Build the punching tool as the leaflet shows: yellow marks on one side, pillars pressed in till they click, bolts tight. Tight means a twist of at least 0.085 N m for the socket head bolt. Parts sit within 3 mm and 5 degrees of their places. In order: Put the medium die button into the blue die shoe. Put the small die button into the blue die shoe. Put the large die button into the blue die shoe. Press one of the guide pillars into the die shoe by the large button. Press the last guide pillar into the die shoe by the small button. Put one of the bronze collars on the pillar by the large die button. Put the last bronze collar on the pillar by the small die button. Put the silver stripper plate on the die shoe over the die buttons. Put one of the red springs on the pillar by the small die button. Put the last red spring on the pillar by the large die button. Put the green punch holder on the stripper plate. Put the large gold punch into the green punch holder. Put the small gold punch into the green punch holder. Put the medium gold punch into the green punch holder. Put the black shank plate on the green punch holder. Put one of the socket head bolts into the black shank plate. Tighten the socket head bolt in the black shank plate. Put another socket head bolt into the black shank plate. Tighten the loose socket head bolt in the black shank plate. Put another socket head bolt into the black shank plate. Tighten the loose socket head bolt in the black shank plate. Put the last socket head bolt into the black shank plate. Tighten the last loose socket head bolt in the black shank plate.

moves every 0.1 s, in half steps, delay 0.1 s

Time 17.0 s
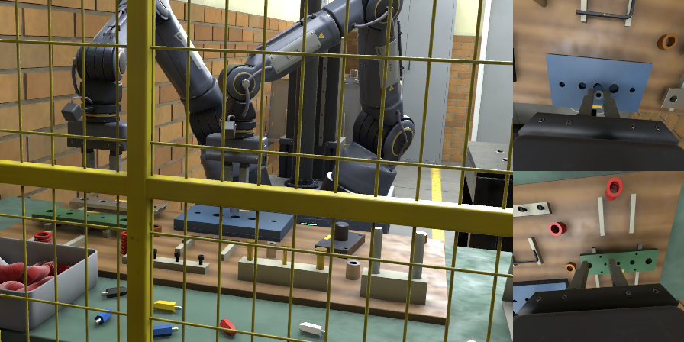C511 R434568536500600500403500526038e441481609 L494576557500600500404500526017e558476576

hold
hold
hold
hold
hold
L502500502500498500500
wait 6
L502506502
L502512502
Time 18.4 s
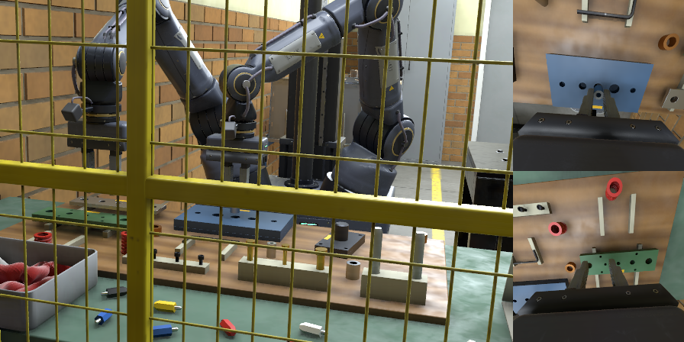C511 R434568536500600500403500526038e441481609 L494576557500600500403500526017e558476576

L502516502
L502512502
hold
hold
hold
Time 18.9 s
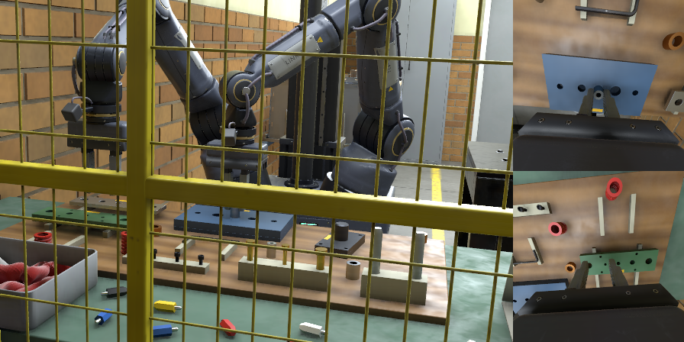C511 R434568536500600500403500526038e441481609 L494579557500600500403500526017e557477576

L502506500
L502512500
L502514502
L502510502
hold
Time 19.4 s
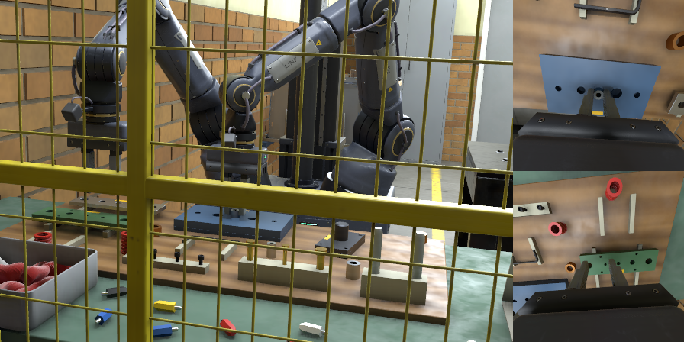C511 R434568536500600500403500526038e441481609 L494582557500600500403500526017e556478575

hold
hold
L500500502500500500514
L500500502500500500509
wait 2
L502498502
